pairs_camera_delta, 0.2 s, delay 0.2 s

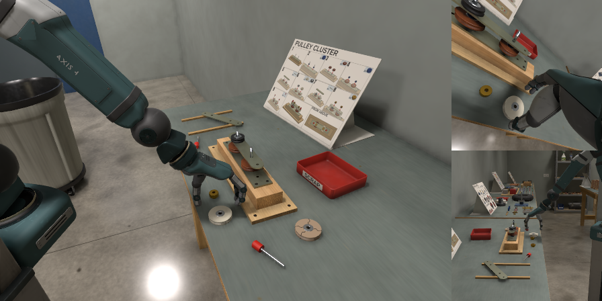R -18 115 687, 7 86 51, 100 -9 1, 76, tips 15 1 125, 21 92 125, 4 92 125. Base. Camera 505, -7 -86 -51

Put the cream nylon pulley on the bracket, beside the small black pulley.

position x=+1 y=+23 z=+10 rotation rx=+0.0 ry=+0.1 rz=+0.1 grip=-1 thumb thumb_x=+0 thumb_y=+0 thumb_z=+0 index index_x=+0 index_y=+0 index_z=+0 middle middle_x=+0 middle_y=+0 middle_z=+0 | base forward=+0 left=+0 turn_left=+0.0
